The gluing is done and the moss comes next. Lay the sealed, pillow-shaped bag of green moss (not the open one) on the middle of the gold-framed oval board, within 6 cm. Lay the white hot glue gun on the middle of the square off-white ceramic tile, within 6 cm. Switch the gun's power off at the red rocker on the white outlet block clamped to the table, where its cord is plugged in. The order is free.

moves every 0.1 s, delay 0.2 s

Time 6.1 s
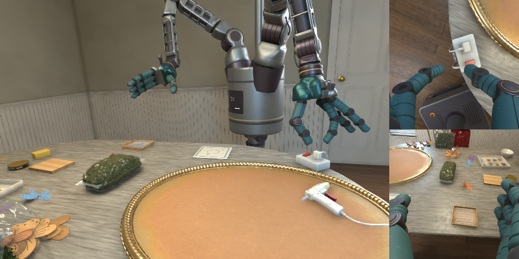C514 R445526570473541413404494527202t500381732i537616735m500616735r463616735e475386685 L616574468503596472400500492045t500538732i537336706m500465735r463336706e588382504

L500501501e493506498
Le495502500
hold
hold
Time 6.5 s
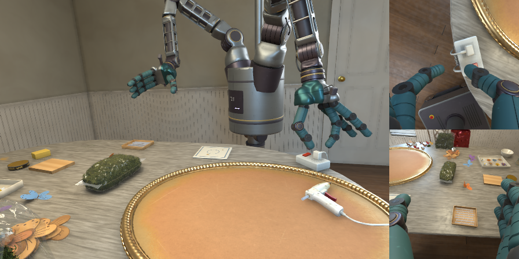C514 R445526570473541413404494527202t500381732i537616735m500616735r463616735e475386685 L617578467503596472400500491045t500538732i537336706m500465735r463336706e586387501

L501500501
L501502501
L501503501499501500500
L500504501
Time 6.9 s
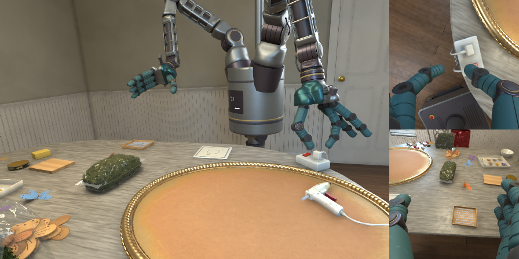C514 R445526570473541413404494527202t500381732i537616735m500616735r463616735e475386685 L617578467503596472400500491045t500538732i537336706m500465735r463336706e585388501

L500504501
L501504501
L501503501
L500504501
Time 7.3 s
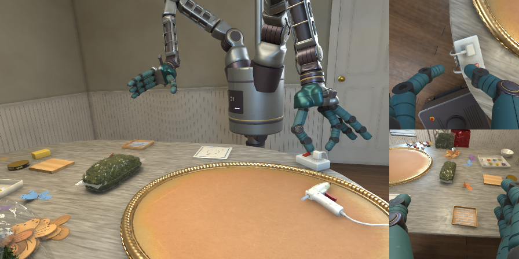C514 R445526570473541413404494527202t500381732i537616735m500616735r463616735e475386685 L617581467503596471400500492045t500538731i537336706m500465735r463336706e583391499

L500498501
Lt500501501
hold
hold
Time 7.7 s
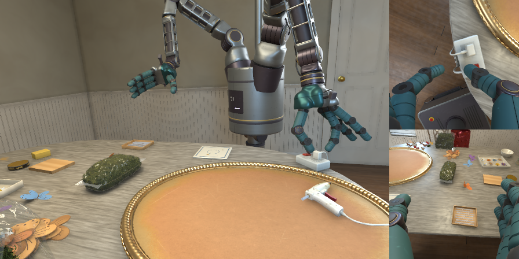C514 R445526570473541413404494527202t500381732i537616735m500616735r463616735e475386685 L617581467502596471400500492044t500538731i537336706m500465735r463336706e583392498

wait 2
L501496501
L500486500
L499473499
L497462494
